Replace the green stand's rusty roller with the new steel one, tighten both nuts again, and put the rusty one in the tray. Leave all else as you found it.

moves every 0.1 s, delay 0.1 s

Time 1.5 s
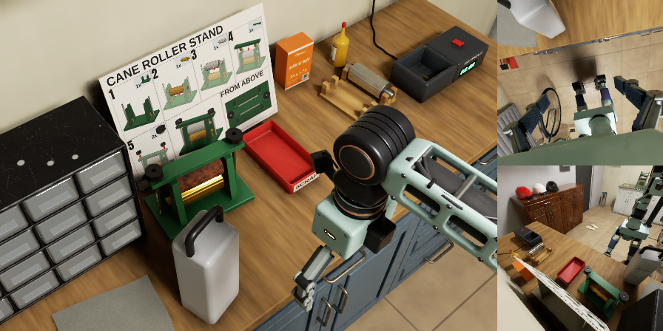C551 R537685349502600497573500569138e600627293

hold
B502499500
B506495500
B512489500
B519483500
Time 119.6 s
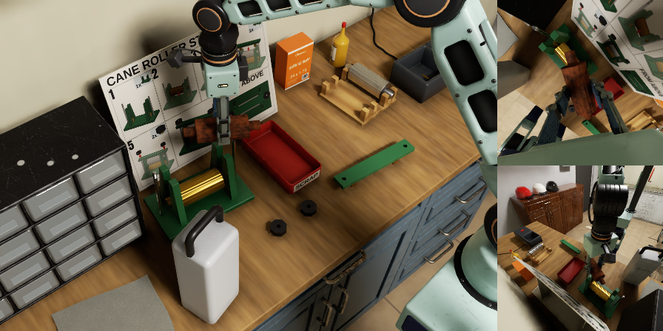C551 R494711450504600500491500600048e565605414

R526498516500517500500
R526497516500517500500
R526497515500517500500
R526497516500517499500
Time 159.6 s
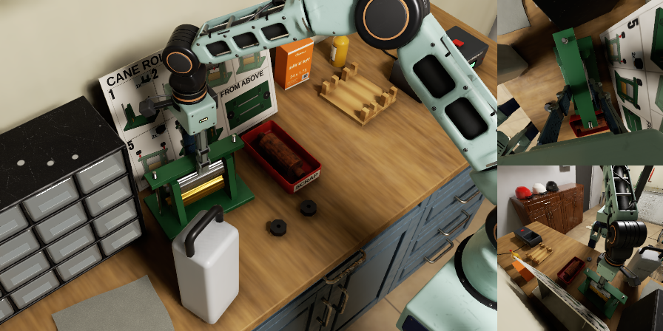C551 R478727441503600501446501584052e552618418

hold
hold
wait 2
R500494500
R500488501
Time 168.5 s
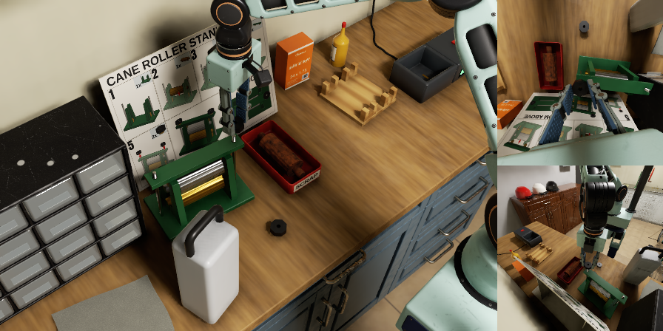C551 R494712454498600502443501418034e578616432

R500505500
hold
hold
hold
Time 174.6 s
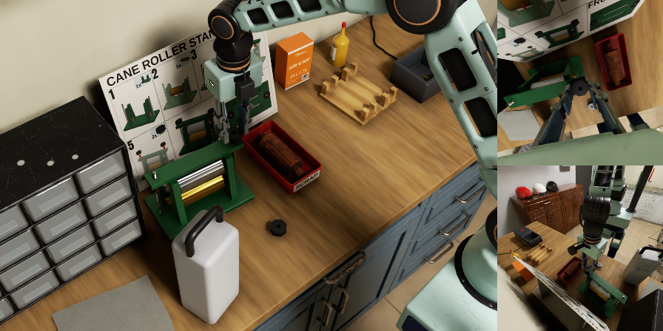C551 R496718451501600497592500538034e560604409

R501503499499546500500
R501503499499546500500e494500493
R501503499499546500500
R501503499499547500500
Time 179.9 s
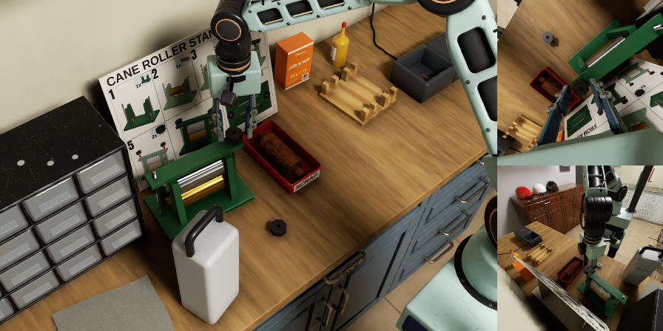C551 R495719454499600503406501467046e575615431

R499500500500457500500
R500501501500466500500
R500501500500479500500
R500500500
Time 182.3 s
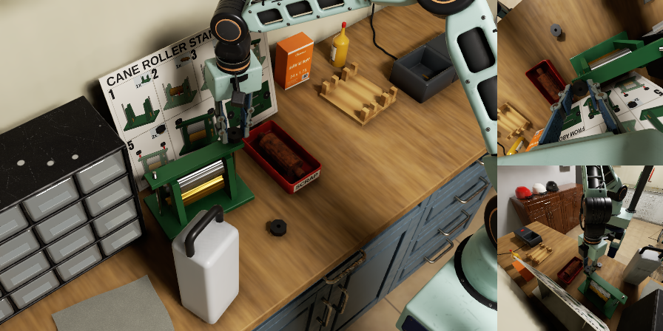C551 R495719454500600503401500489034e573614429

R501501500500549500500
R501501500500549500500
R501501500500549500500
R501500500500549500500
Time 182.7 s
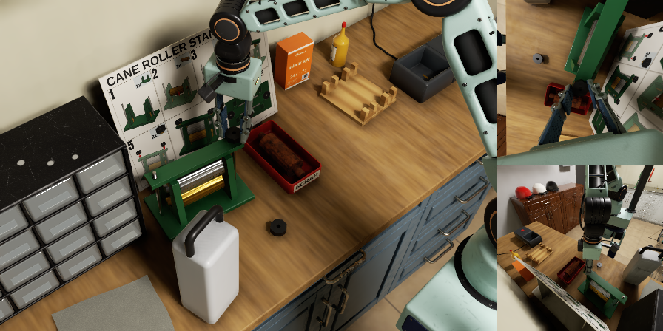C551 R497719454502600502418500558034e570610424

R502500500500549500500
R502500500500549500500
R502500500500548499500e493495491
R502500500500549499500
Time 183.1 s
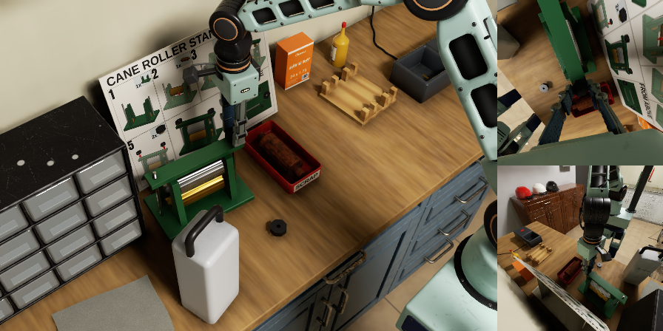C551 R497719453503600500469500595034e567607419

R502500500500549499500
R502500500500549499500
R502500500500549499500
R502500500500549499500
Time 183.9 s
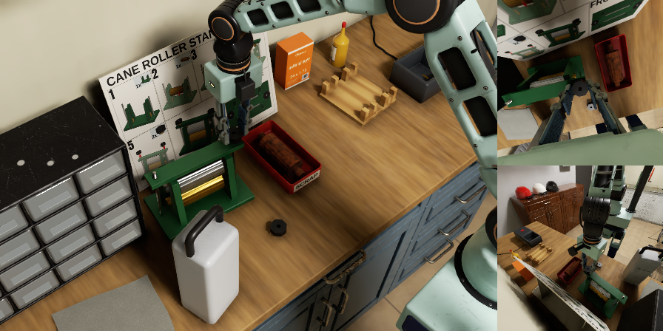C551 R496719451501600497591500540034e559604409

R502501499499549500500e493500492
R501501499500548500500
R501501499500548500500
R501501499499549500500
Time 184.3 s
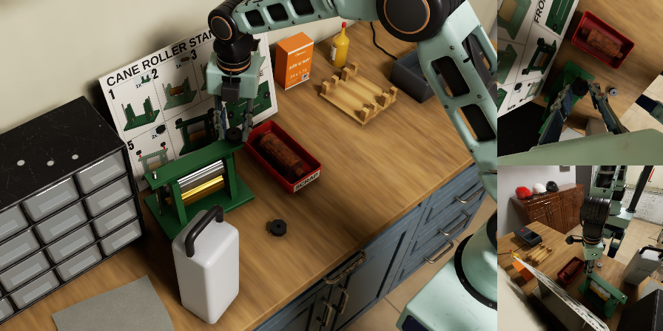C551 R495719451498600498592501460034e556604405

R501501499500549500500
R501501499500549500500
R501500499500547500500
R500500499500539500500
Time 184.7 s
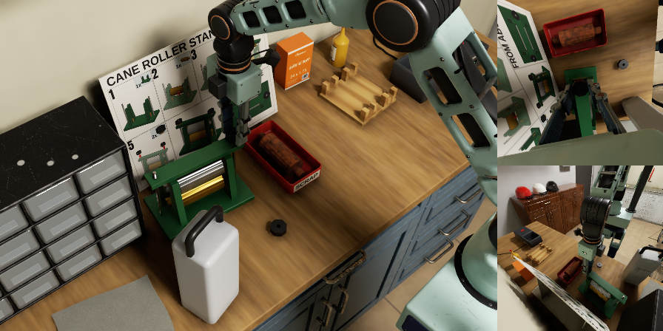C551 R494719451497600499542501409034e552604400

R500500500500528500500
R500500500500515500500
hold
hold
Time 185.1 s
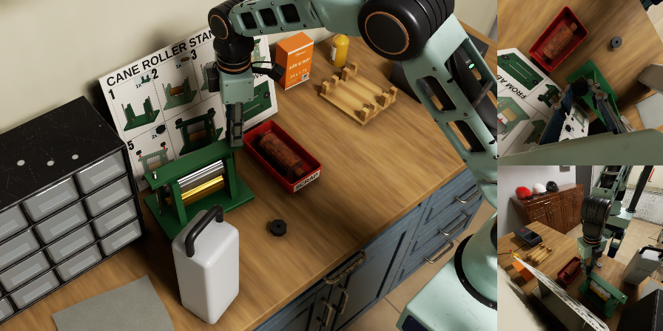C551 R493719452497600500517500401034e550605398

R500500500500500500514
R500500500500500500512
hold
hold
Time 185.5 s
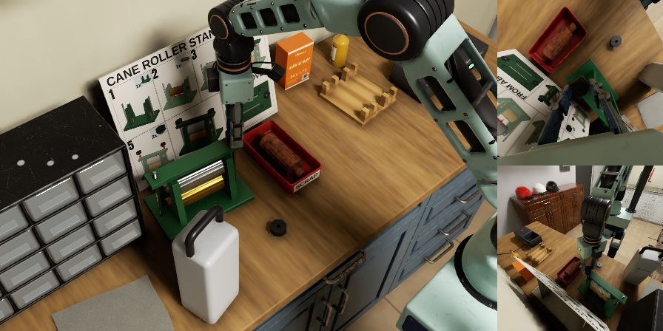C551 R493719452497600500517500401046e550605398

R500500500500498500500
R500500500500490500500
R500500500500479500500
R500500500500466500500e508499511
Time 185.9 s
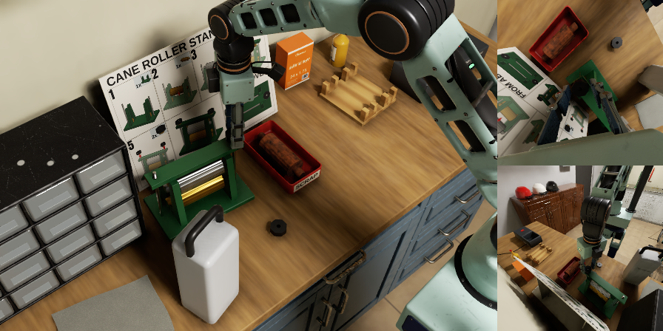C551 R494719452497600500528500404046e551604399

R500500501500457500500
R500500501500452500500
R500500499500451500500
R500500499500451500500
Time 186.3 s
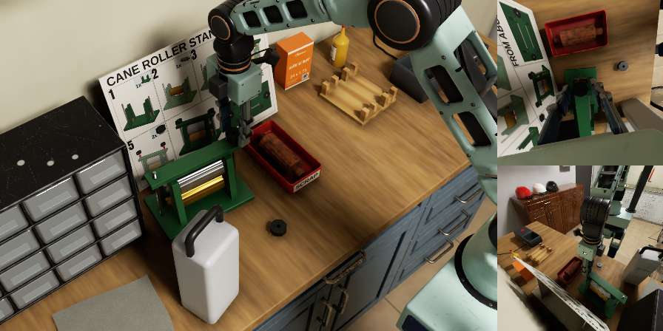C551 R495719450498600498585500448046e555604404

R500500500499452500500
R500501501499452500500
R500501501500451500500
R500500500500452500500
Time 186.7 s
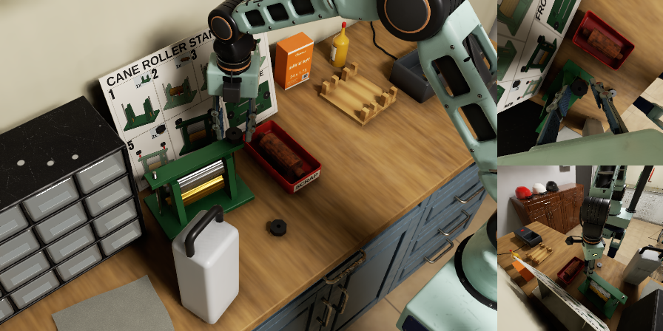C551 R496719450500600497600500509046e559605409

R500499499500451500500
R500500500500451500500
R500500500500452500500
R500500500500452500500e510504513
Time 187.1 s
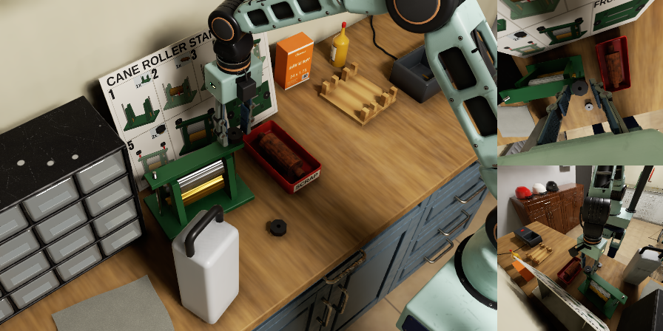C551 R497719451502600498568500574046e562605413

R500500500500452500500
R500501500500451500500
R500500499500452500500
R500500500500452500500
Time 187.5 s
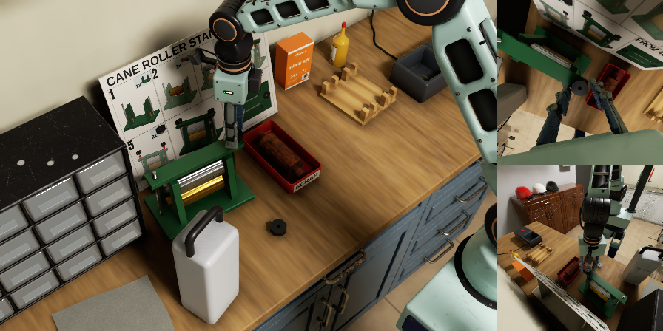C551 R498719453503600500492500600046e566607418

R500500500500451500500
R500500500500451500500
R500500500500452500500
R501500500500452500500
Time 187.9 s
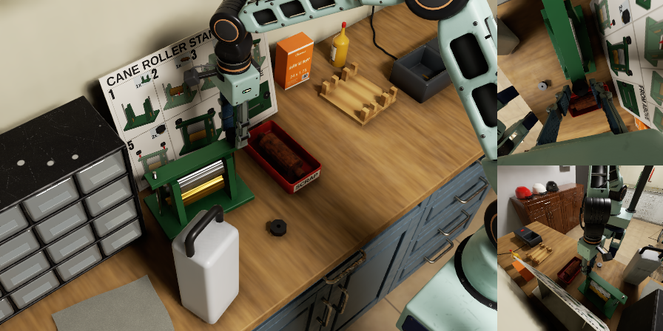C551 R497719454502600502428500569046e569609423

R500501500500451500500e509509514
R499500500500452500500
R500500500500451500500
R500500500500451500500
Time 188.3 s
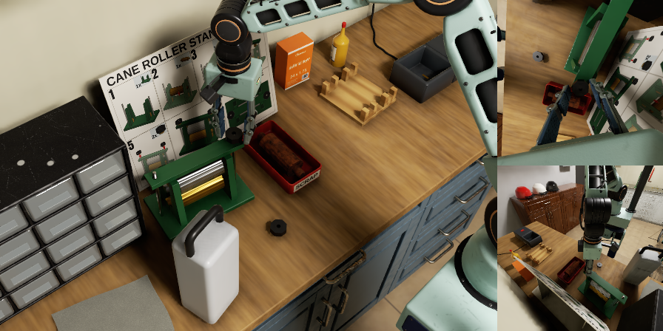C551 R496719455500600503401500512046e573613428

R500501500500452500500
R500500500500452500500
R500500500500453500500
R500500499500462500500
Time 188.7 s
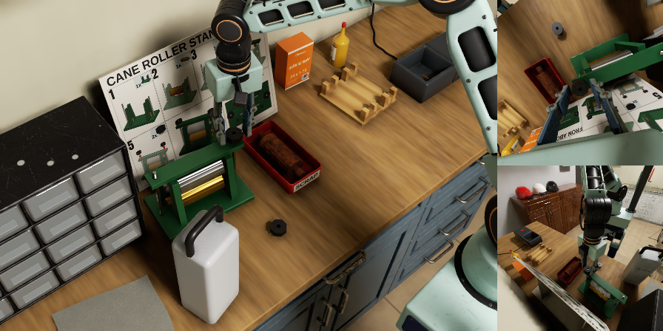C551 R494719454498600503418500443046e576617432

R500500500500472500500
R500500500500485500500
R500500500500495500500
hold
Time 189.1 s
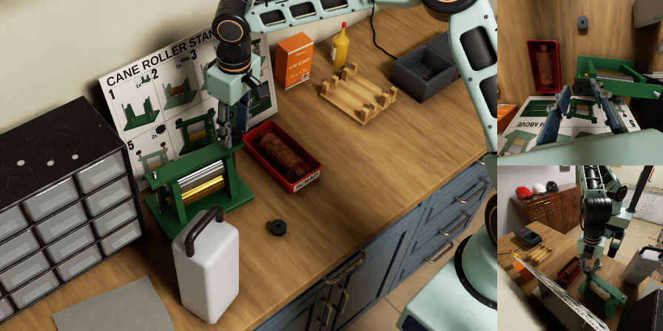C551 R494719454497600502443500418046e577618433

hold
R500500500500501500460
R500500500500501500460
R500500500500500500460
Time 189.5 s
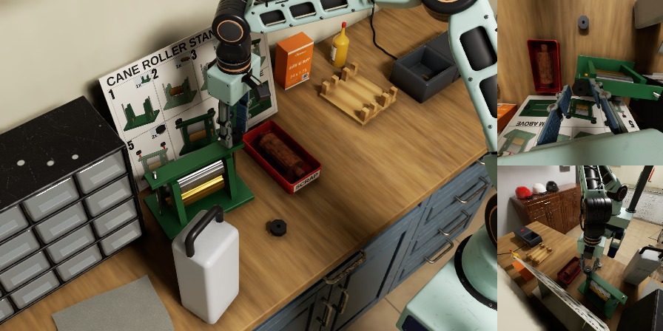C551 R494719454497600502442500418034e576618433

R500500500500500500465e501503503
hold
hold
hold
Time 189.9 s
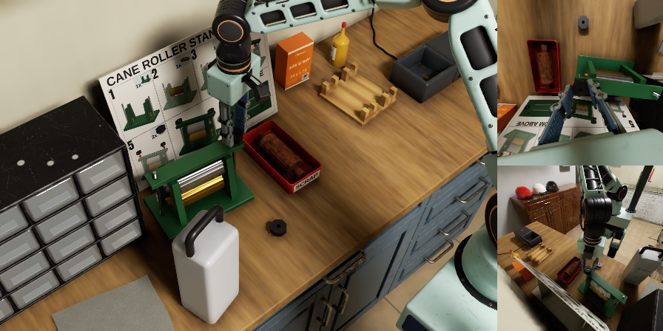C551 R494719454497600502442500418034e577619434

hold
R500500500500510500500
R500500500500523500500
R500500500500535500500
R500500500500544500500
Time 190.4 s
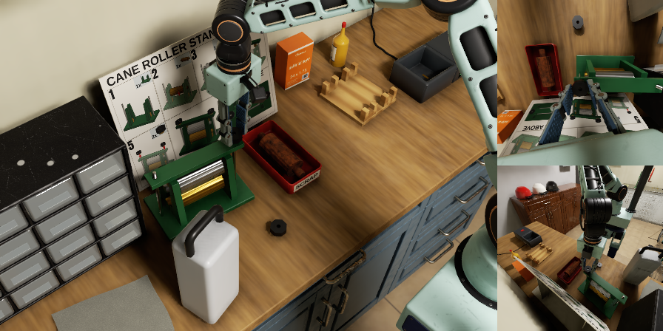C551 R494719454498600503425500434034e576617432

R500500500500548500500
R500500501500548500500
R501500501500548500500
R501500501500549500500
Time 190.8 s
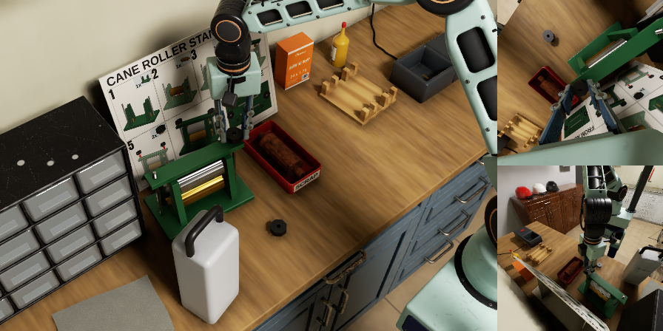C551 R495719455500600503400500498034e572612427

R501500500500549500500
R501500500500549500500e494494491
R501500500500549500500
R502500500500550500500
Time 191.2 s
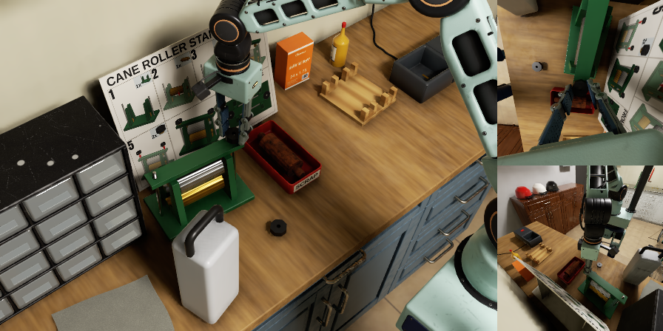C551 R497719454502600502431500572034e569610423

R502500500500549500500
R502500500500548500500
R502500500500549500500
R502501500500549500500
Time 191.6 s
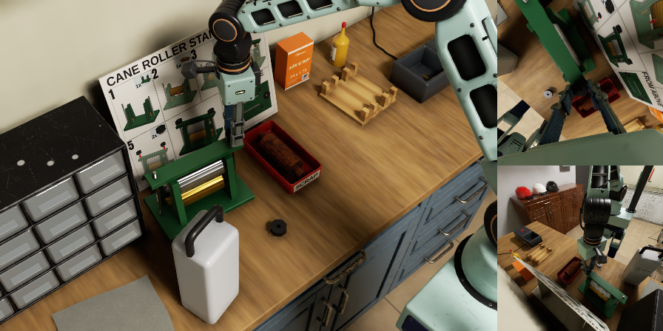C551 R498719453503600500488500599034e565607418

R502501500500548500500
R502501500500548500500
R502501500500548500500
R502501499500549500500e494498491
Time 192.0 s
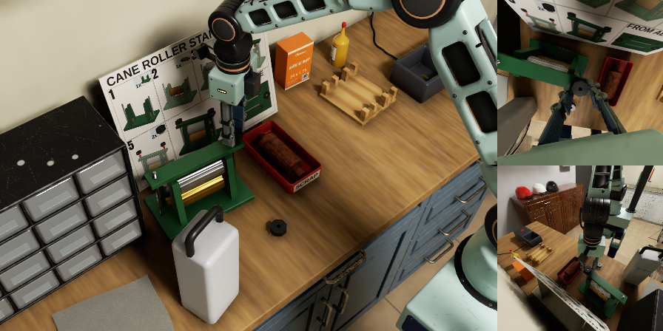C551 R497719451502600498565500576034e562605413

R501501499500549500500
R501501499500549500500
R501501499500545500500
R501500499500541500500
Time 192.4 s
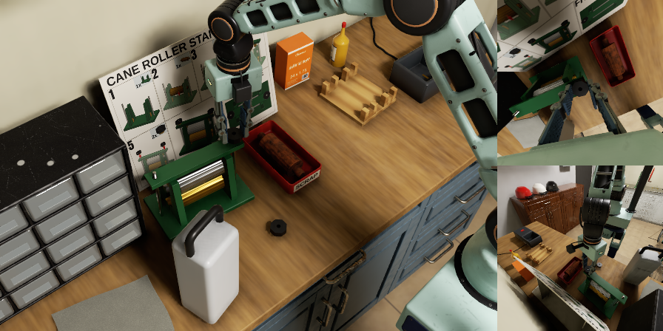C551 R496719450500600497597500523034e559605408

R501501499500537500500
R500501499500535500500
R500501499500533500500
R500500499500531500500
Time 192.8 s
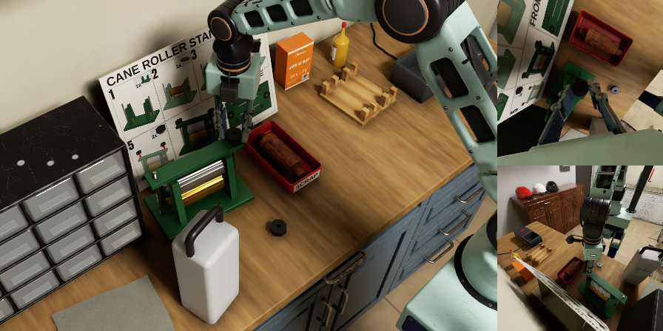C551 R495719450499600497595500468034e556604405

R500500499500529500500
R500500499500528500500
R500500499500527500500
R500501499500526500500
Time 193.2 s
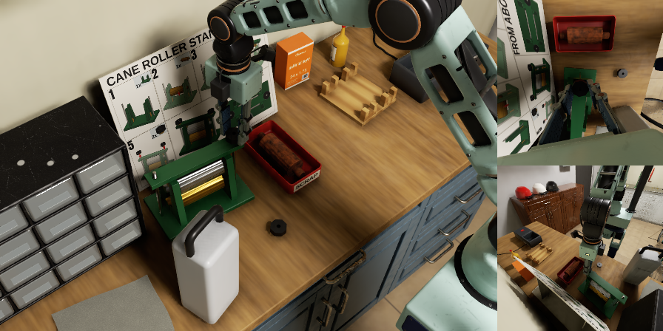C551 R494719451498600498572500431034e553604402

R500501499500524500500
R500501499500523500500
R500501499500522500500
R500501499500521500500
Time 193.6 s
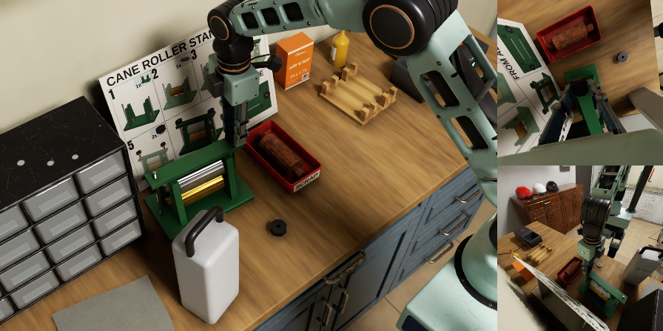C551 R494719451497600499543500410034e551605400

R500501499500519500500
R500501499500516500500
R500500499500509500500
hold
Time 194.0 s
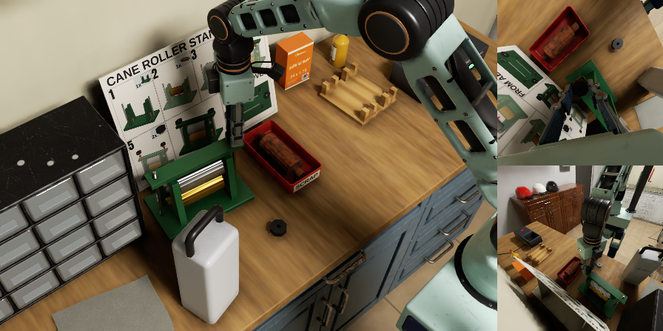C551 R493719452497600500518500402034e550605398

hold
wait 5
R500500499500500500514
R500500499500500500512
hold
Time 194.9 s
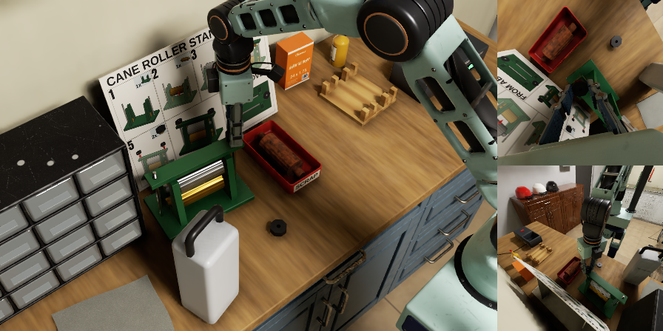C551 R493720452497600500517500401037e550605398

hold
R501500501500498500500
R501500501500490500500
R500500501500480500500
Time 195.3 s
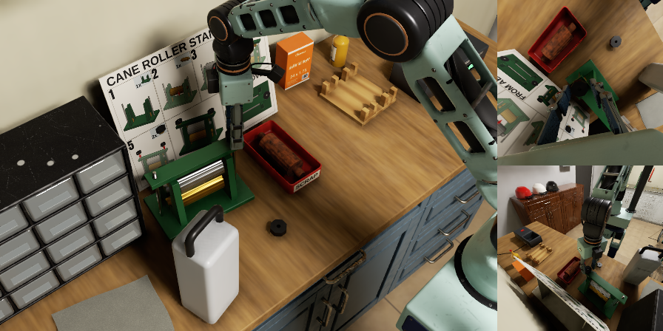C551 R494720452497600500523500403046e551605398

R500500500500468500500e509498510
R500500501500457500500
R500499501500452500500
R499500500499451500500
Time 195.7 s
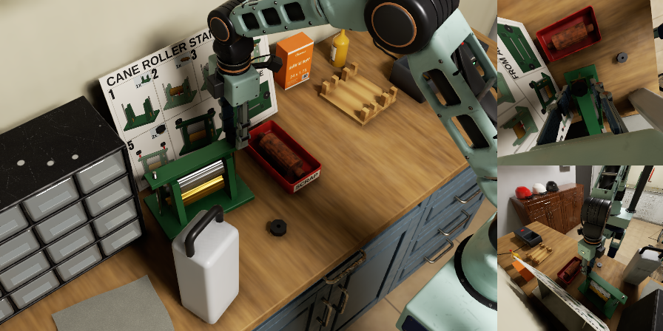C551 R494719451498600498573500432046e554604403

R499500499499451500500
R500500500500452500500
R500500500500452501500
R500500500500451500500
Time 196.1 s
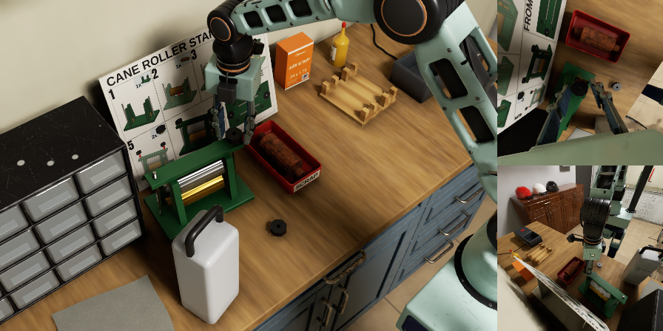C551 R496719450500600497600500498046e558604407

R500500500500451500500
R500500500500451500500
R501500500499452500500
R500500500499452500500
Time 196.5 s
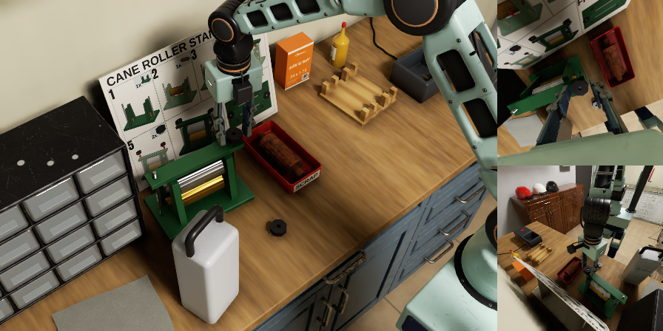C551 R497719450502600498581500558046e561605412

R499500500500452500500
R500500500500452500500
R501500500500451500500e510504513
R500500500500452500500
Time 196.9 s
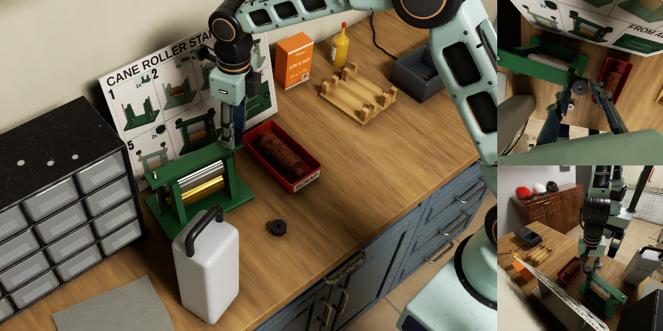C551 R498719452503600499512500599046e565607417

R500500500500452500500
R500500500500452500500
R500500500500451500500
R500500500500451500500
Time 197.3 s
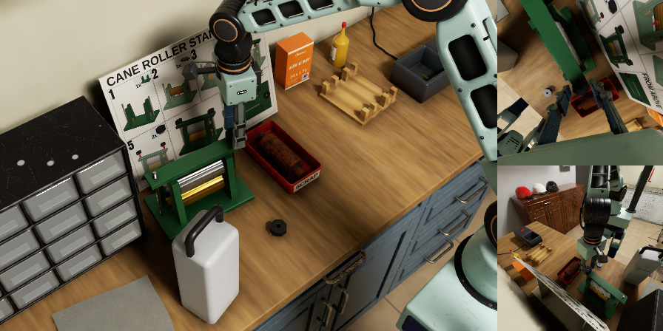C551 R498719454503600502443500582046e568609421

R500500500500452500500
R500500500500452500500e509509514
R500500500500452500500
R500500501500452500500
